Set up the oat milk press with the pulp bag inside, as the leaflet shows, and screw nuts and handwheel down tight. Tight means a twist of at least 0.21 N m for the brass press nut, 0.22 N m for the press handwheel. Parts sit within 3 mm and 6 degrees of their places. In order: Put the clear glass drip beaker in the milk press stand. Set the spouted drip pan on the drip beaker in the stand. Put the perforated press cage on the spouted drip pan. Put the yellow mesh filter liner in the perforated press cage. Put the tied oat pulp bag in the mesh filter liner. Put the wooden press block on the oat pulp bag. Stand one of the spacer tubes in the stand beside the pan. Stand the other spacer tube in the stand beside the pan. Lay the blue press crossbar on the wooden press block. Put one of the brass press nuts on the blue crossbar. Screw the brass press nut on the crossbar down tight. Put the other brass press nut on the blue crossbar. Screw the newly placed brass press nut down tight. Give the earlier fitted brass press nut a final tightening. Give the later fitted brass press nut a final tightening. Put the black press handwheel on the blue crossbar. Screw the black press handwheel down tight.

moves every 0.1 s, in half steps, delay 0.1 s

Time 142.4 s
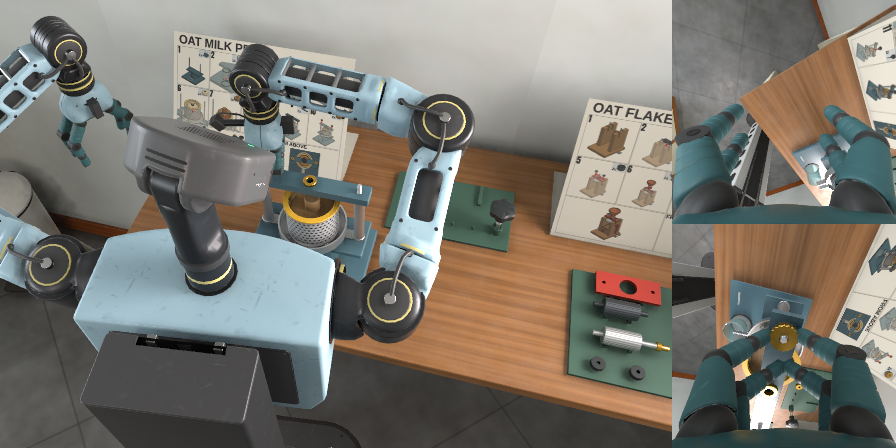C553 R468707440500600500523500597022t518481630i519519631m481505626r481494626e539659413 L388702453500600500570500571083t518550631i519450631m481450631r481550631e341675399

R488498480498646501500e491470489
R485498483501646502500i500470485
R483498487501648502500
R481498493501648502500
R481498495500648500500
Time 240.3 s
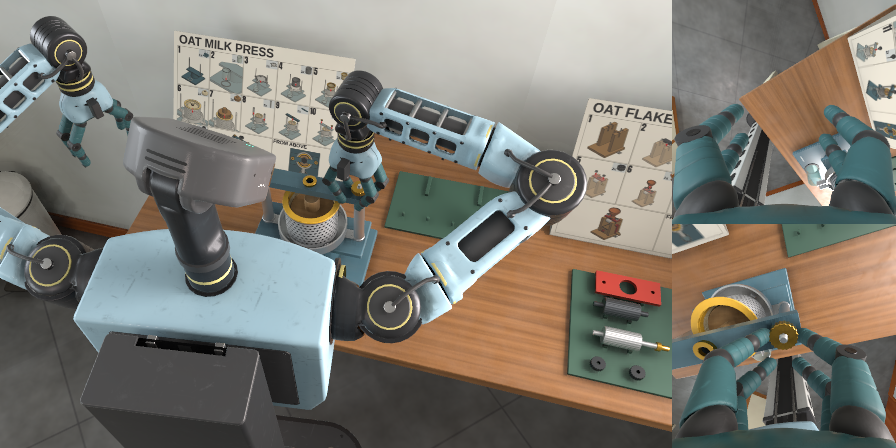C553 R507708425500600500588500453025t519480632i519520632m481516631r481485631e574662387 L388702453500600500570500571083t518550631i519450631m481450631r481550631e341675399

R501500497500504500500t500521489i500468482m500472483r500528483
R499500498500516500500t500525487i500463477m500470480r500530480
R497498499500526500500t500527487i500462477m500476484r500524484
R497498499500524500500m500477485r500523485
hold
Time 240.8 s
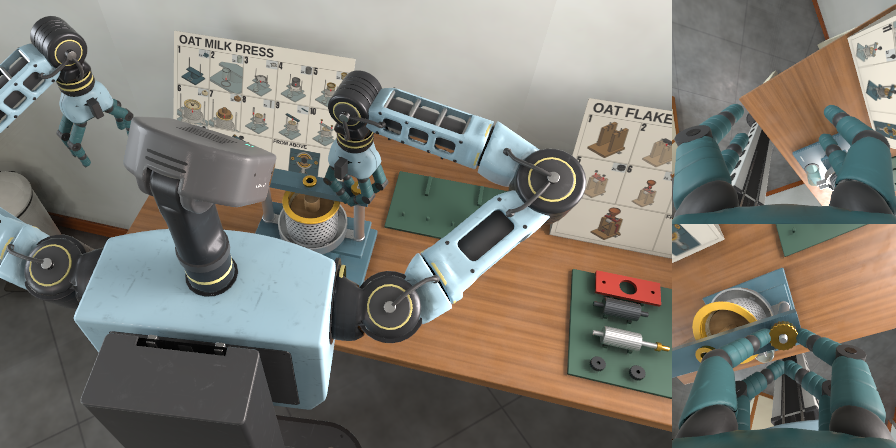C553 R507708425500600500582500443021t519481630i519518630m481505625r481495625e573662388 L388702453500600500570500571083t518550631i519450631m481450631r481550631e341675399

hold
hold
hold
R499498498500518500500e496490498
R498498501500532500500
R498498501500530500500
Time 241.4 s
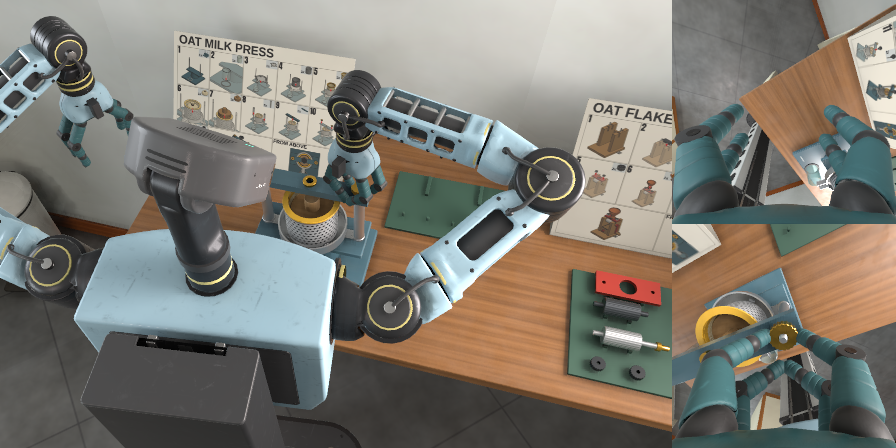C553 R506708425500600500577500436021t519481630i519518630m481505626r481495626e573661387 L388702453500600500570500571083t518550631i519450631m481450631r481550631e341675399

hold
hold
R501498497
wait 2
R499498498502514499500
R497498499502524499500
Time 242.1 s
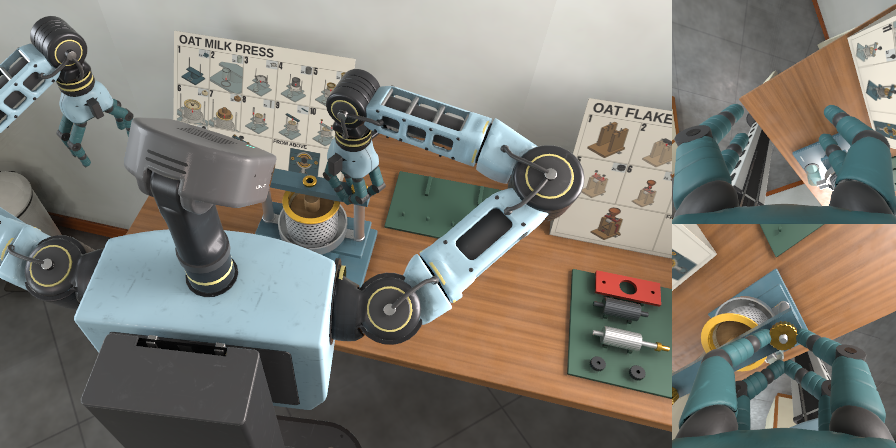C553 R506708425500600500572500431021t518481630i519518630m481505626r481495626e572660388 L388702453500600500570500571083t518550631i519450631m481450631r481550631e341675399

R497498499500524500500
R500498500
hold
hold
Rt500520492i500470484m500482489r500518489
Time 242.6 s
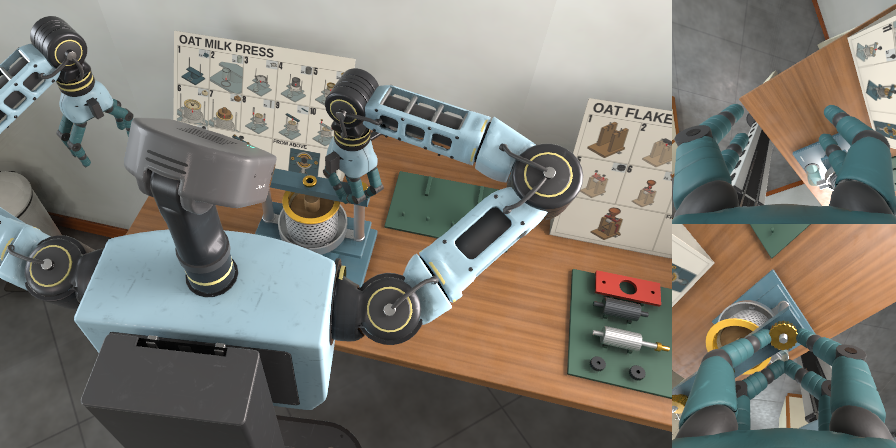C553 R506708426500600499564500424022t518481630i519518631m481505626r481495626e572660388 L388702452500600500570500571083t518550631i519450631m481450631r481550631e341675399

Rt500507498i500489496m500494497r500506497
Rt500499500i500501500m500501500r500499500
R501496497t501497500i500503500m500503500r500497500
R501482497t501495500i500504500m500504500r500495500
R503466498t501482501i500517500m500523504r500477504
R515454505502494499500t500481501i500519500m500527505r500473505
R533452515502484499500t500488500i500514500m500525504r500475504
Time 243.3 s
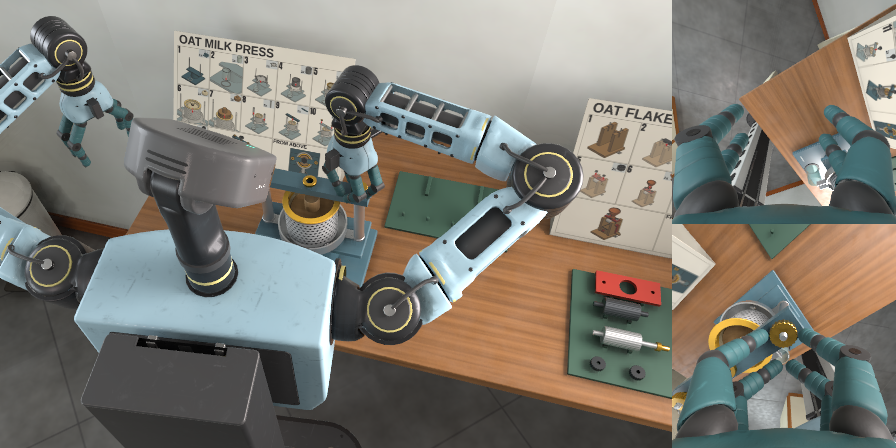C553 R506705426500600500564500423044t519469631i519529631m481518629r481482629e572659387 L388702453500600500570500571083t518550631i519450631m481450631r481550631e341675399

R570462535500470500500m500515501r500485501
R607478549500458500500m500508500r500492500
R638506554500446500500r500496500e539542460
R652534550502436499500e543548451
R656560541502430499500
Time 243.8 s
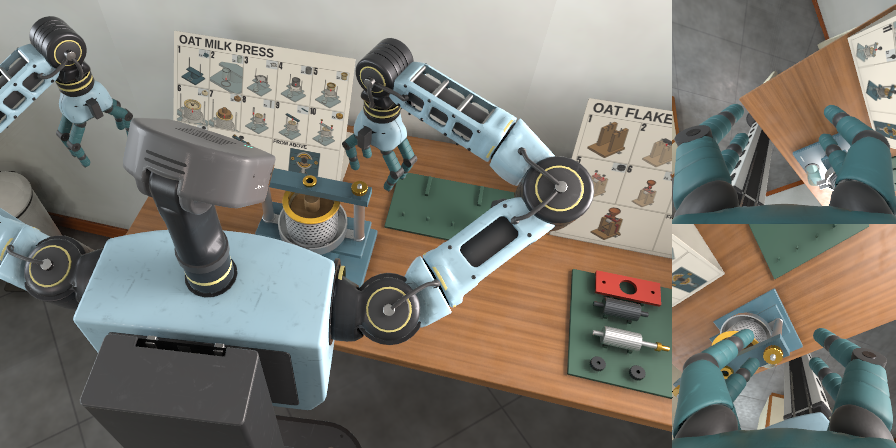C553 R524700434499600500581501442061t518461631i519539631m481538631r481462631e578664381 L388702453500600500570500571083t518550631i519450631m481450631r481550631e341675399

R653576531502428499500r500499500
R652588527501430497500
R650592523501430497500
R650592523502432496500
R647592523503436498500
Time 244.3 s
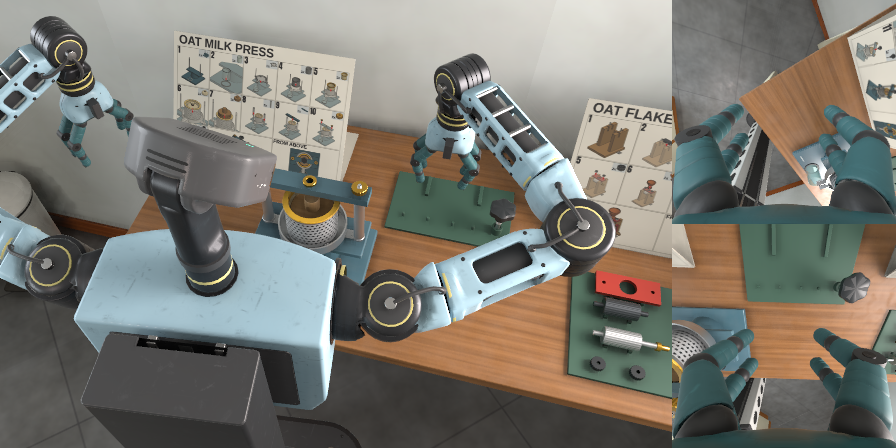C553 R555716442498600499599501488061t518461631i519539631m481538631r481461631e584675371 L388702452500600500570500571083t518550631i519450631m481450631r481550631e341675399

R643588523503444498500
R635584521502452496500
R608566516502466496500
R576548510502478496500
R543526505
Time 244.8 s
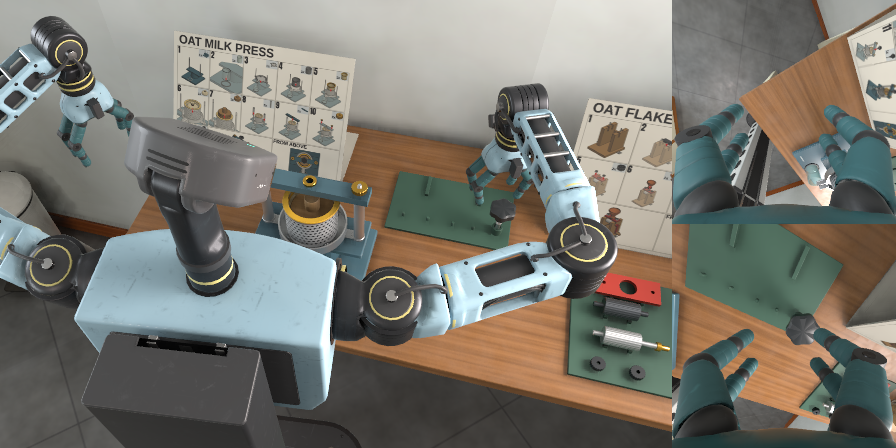C553 R582732446499600499597501523061t518461631i519539631m481538631r481461631e585680370 L389702453500600500570500571083t518550631i519450631m481450631r481550631e341675399

hold
hold
hold
hold
hold
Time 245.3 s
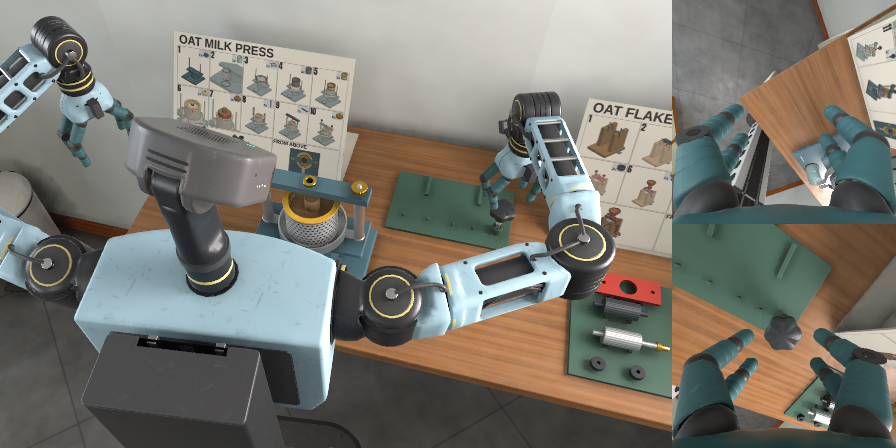C553 R585735447500600500597500526061t518461631i519539631m481538631r481461631e585680370 L388702452500600500570500571083t518550631i519450631m481450631r481550631e341675399

hold
hold
R497498499
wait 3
R498512497500498500500
R500526496
R499546494e499502505
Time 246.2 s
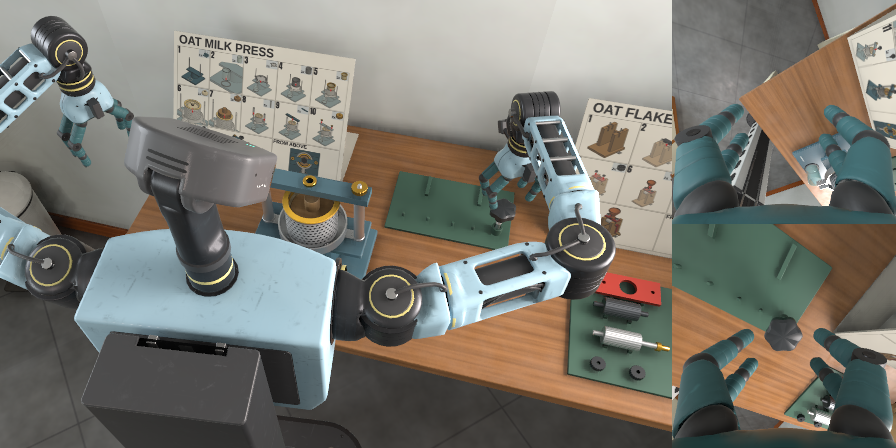C553 R585736447500600500596500526061t518461631i519539631m481538631r481461631e585681370 L388702452500600500570500571083t518550631i519450631m481450631r481550631e341675399

R500556496500498500500
R500554496
R500546496
R500528496
hold
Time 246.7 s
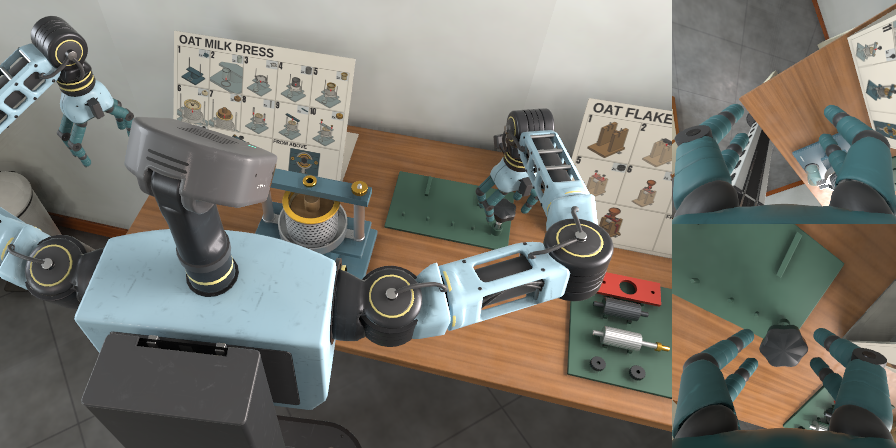C553 R585746446500600500596500527061t518461631i519539631m481538631r481461631e585682370 L388702453500600500570500571083t518550631i519450631m481450631r481550631e341675399

hold
R499500498
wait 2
Rt500512500i500488500m500488500r500512500
hold
Rt500512500i500488500m500488500r500512500
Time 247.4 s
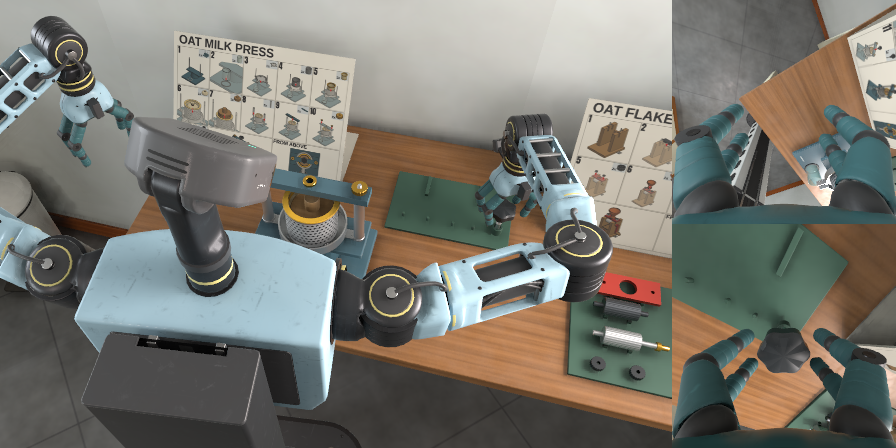C553 R585747446500600500596500527051t518467631i519534631m481534631r481466631e585682370 L388702452500600500570500571083t518550631i519450631m481450631r481550631e341675399

Rt500504500i500495500m500496500r500505500
Rt500505499i500492498m500491498r500508498
Rt500510497i500483495m500482495r500516495
Rt500515496i500477493m500477493r500522493
Rt500514496
R499488498i500479494r500520494
R499472498
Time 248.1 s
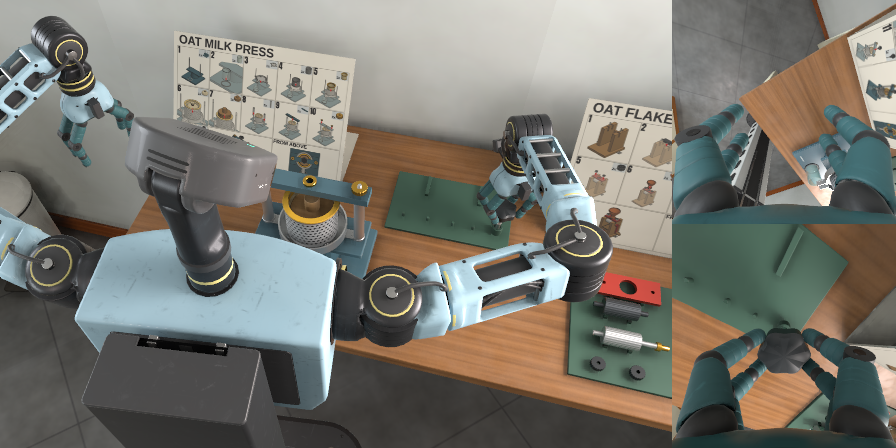C553 R585747446500600500596500527037t519474630i519527631m481527631r481474630e585682370 L388702452500600500570500571083t518550631i519450631m481450631r481550631e341675399

R493454497500496500500
R486440497500488500500
R460428496500472500500
R427420495500454500500
R395412494500438500500
